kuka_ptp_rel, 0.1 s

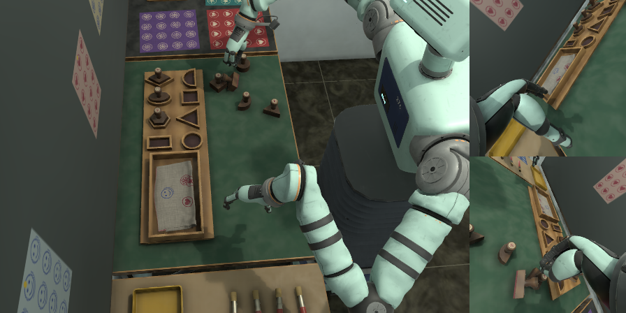R joints 24 82 -14 115 108 -67 7, 463 -319 125, -2 -1 -100, 72 69 -2, 0, tips 13 37 102, 17 45 104, 3 47 103. L joints 45 52 -28 129 79 -110 81, 475 174 135, 0 0 -100, -97 26 0, 81, tips 13 10 103, 18 -89 104, 3 -90 106. Torso joints 206. Base. Camera 580 624 1095, -7 -53 -85, -100 9 3

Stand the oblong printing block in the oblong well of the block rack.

R: PTP_REL {A1 0.49, A2 -0.23, A3 -0.38, A4 -0.24, A5 -0.05, A6 -0.26, A7 0.11}
R: SET_thumb({thumb_x 0.7, thumb_y 1.7, thumb_z -0.2})
R: SET_index({index_x -0.6, index_y -2.5, index_z 0.0})
R: SET_middle({middle_x -0.1, middle_y -1.8, middle_z 0.0})
L: PTP_REL {A1 -0.01, A2 -0.08, A3 0.04, A4 -0.33, A5 -0.07, A6 0.20, A7 -0.33}
